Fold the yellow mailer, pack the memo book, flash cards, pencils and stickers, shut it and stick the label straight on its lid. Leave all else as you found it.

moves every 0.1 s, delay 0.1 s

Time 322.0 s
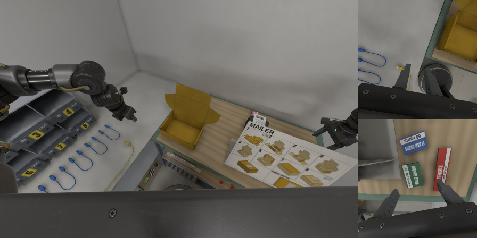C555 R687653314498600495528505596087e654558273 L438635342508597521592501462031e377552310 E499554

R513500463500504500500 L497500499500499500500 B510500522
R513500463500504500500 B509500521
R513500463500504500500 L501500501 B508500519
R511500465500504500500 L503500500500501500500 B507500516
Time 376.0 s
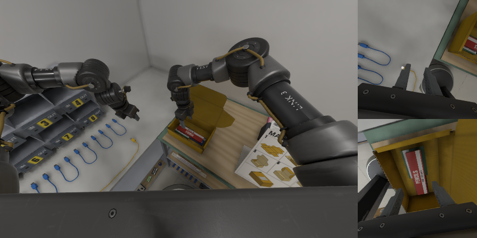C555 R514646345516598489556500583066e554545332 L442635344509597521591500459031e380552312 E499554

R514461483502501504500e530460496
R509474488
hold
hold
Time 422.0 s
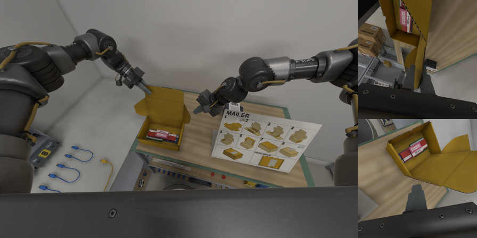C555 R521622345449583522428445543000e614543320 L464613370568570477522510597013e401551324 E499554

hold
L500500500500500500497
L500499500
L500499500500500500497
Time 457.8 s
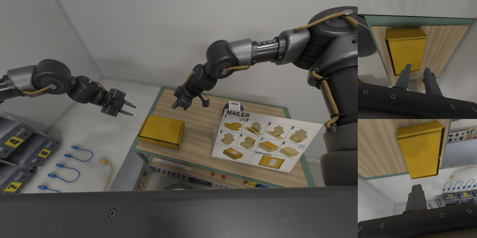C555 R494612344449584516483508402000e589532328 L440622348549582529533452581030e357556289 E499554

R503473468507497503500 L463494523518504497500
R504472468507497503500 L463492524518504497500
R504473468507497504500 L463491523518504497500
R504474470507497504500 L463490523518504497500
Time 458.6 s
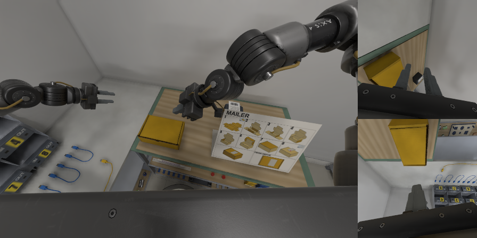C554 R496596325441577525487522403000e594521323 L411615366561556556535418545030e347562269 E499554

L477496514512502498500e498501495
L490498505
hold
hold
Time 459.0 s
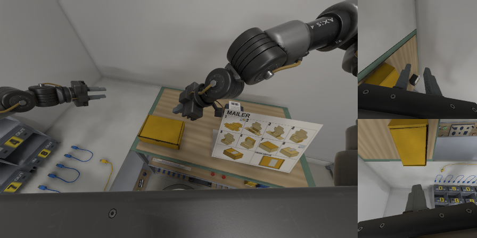C555 R496595325441577524487521403000e594520322 L403613371563547562534412532030e347561267 E499554

hold
hold
hold
R499500500 L501500501
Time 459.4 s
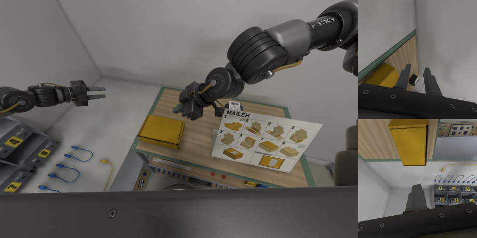C555 R496595325441577524487521403000e594520322 L403613371563547562534412532030e347561267 E499554

hold
hold
hold
hold
B500500495
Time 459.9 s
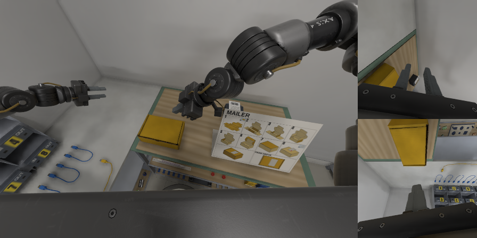C555 R496595325441577524487521403000e594520323 L403613371563547562534412532030e347562268 E499554

B500500485
B500500473
B500500463
R503500501 L503500501 B500500454
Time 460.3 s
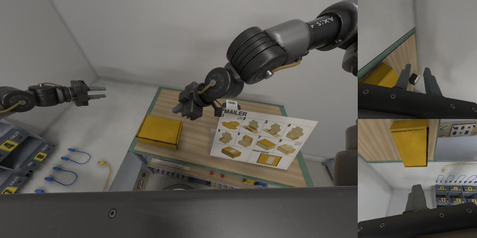C555 R496595325442577525487521403000e596520321 L403613371563547562534412532030e348562270 E499554

L503500501 B500500445
B500500436
B500500430
L501499500500501500500 B500500423
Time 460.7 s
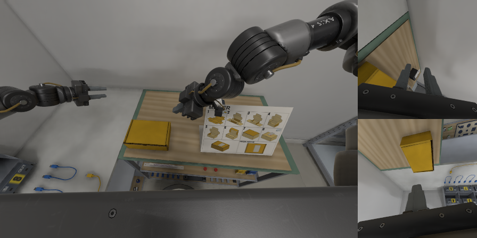C555 R496595325441577524487521403000e597520320 L404613371563547562534412532030e348562272 E499554

B500500419
R502500500 B500500417
B500500417
B500500417
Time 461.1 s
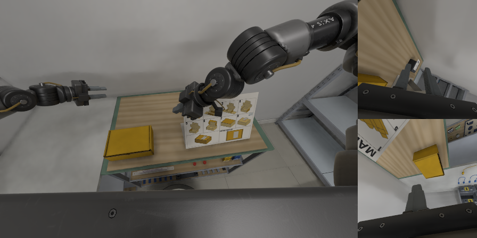C555 R496595325441577524487521403000e597521319 L404613371564547561534412532030e348562273 E499554

B500500417
B500500420
B500500425
B500500432
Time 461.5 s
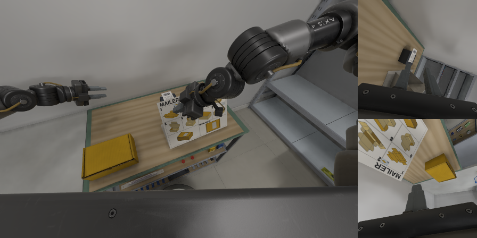C555 R496595325441577524487521403000e597521320 L404613372564547561534412532030e348562272 E499554

R499499499 B500500439
B500500447
L499500499 B500500458
L498500499 B500500467
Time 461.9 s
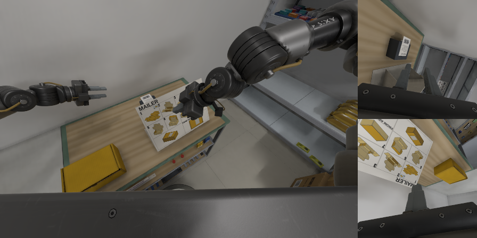C555 R496595325441577524487521403000e594520322 L404613371564547561534412532030e347562268 E499554

R499500500 B500500478
L498500499500499500500 B500500489
R498500499 L498500498
hold
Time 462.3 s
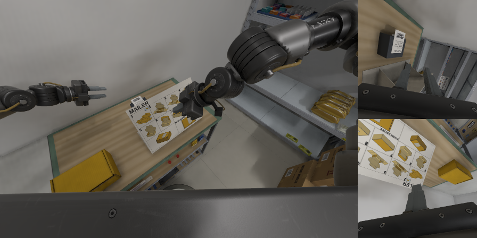C555 R496595325441577524487521403000e593520322 L403613371563547561534412533030e346562268 E499554

hold
hold
hold
hold
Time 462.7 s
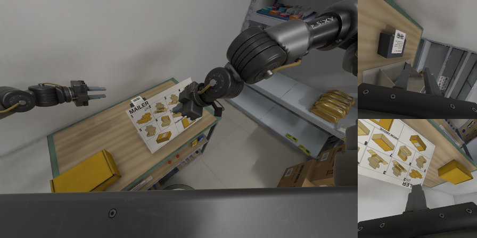C555 R496595325441577524487521403000e594520323 L403613371563547562534412532030e347562268 E499554

R500502500 L500502500
R500508500e500509500 L500509500e500509500
R500517500e500517500 L500517500e500517500
R500525500e500525501 L500525500e500524500
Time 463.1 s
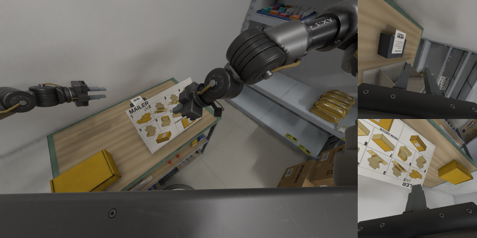C554 R496595325441577525487521403000e594522323 L403614371563547562534412532030e347563268 E499554

R500528500e499527502 L500527500e500524500
R500526500e499526501 L500526500e500524500
R500525499e500525500 L500525500e500524500
R500523500e500524499 L500523500e500525500
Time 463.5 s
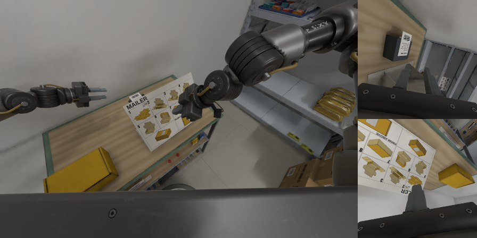C555 R496597325441577524487521403000e593523323 L403615371563547562534412533030e347563268 E499554

R501525500e500525500 L500525499e500526500
R501523500e500523500 L501523500e500524500
R500522500e500522500 L500522500e500522500
R500520500e500520499 L500519500e500521500
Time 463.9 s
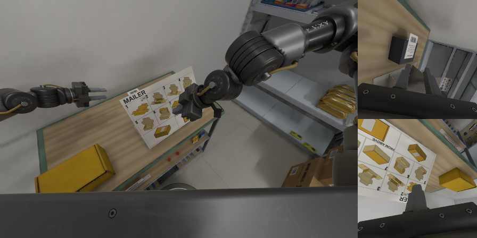C555 R496597325441577524487521403000e593523323 L403615371563547562534412533030e347563268 E499554

R500516500e501517497 L500515499e499520499
L500507500
hold
hold
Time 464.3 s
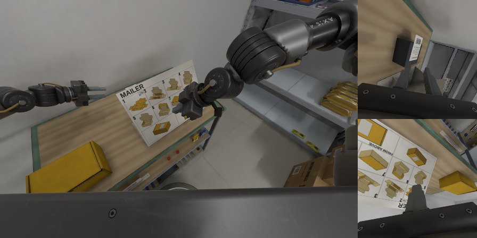C555 R496594325441577524487521403000e594520322 L403613371563547562534412533030e347561267 E499555

L501501499
hold
hold
L499507511502502497503
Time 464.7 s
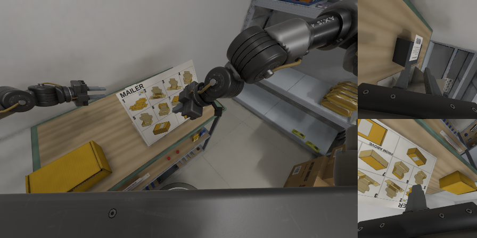C555 R496595325441577524487521403000e594520322 L403613371563547562534412533030e347561268 E499554

L498513522504503495500
L498518529506504493500
R500501501 L498517530506504493495
L498517529506505493500
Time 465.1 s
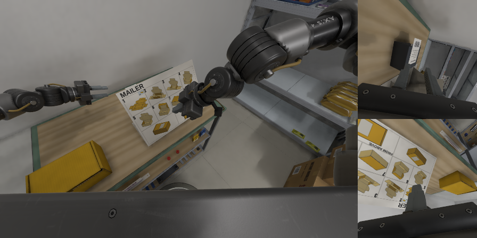C555 R496595325441577525487521403000e593520322 L402618379569539561529408526033e351568277 E499554

L499515528506505493500
L499515528506504493500
L498515528506504494500
L498510519504502496500
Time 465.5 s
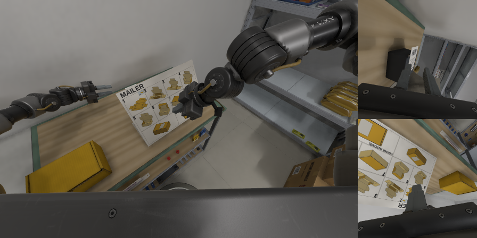C555 R496595325441577525487521403000e593520323 L402624390576528559522404517028e360578289 E499554

hold
hold
hold
hold
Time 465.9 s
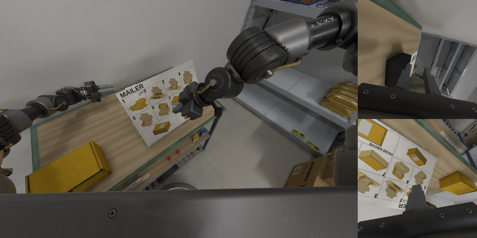C555 R496595325441577525487521403000e594520323 L401626394577524558520403514028e363580291 E499554

hold
L505506504502500498497
L511510507504499495504
L515515509505499493500
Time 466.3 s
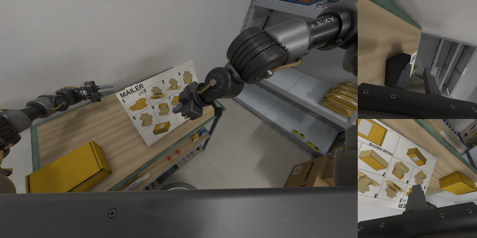C555 R496595325441577524487521403000e594520323 L402627395578522559518403513027e365584292 E499554

L514514511505498493500
L514515511505499494500
L513514510505499494500
L509510506
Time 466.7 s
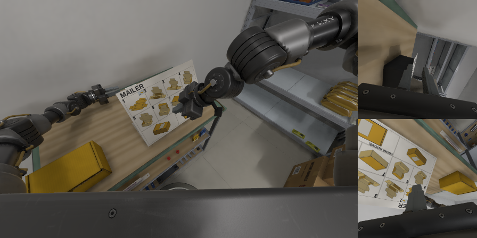C555 R496595325441577524487521403000e594520322 L408633399578511561509401507022e374594296 E499554

L504504503502499498503
hold
hold
L500500500500500500494
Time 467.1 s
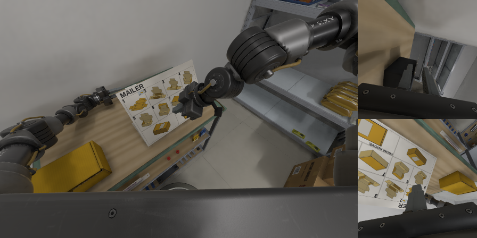C555 R496595325441577524487521403000e594520323 L410634400578508562506400504025e376596297 E499554

L500500500
hold
hold
hold
